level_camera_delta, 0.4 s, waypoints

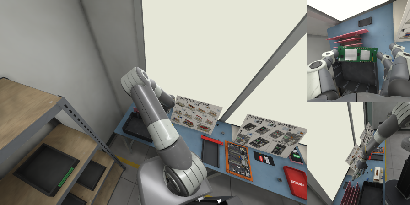R 54 860 660, -20 87 44, 77 42 -48, 112, tips 0 -72 176, 30 95 176, 0 64 178, -30 95 176. Base. Camera 1061, 0 76 65, 100 0 0

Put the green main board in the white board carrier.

R540518386488551503485t500514501i500500500m500480500r500500500 B500500500
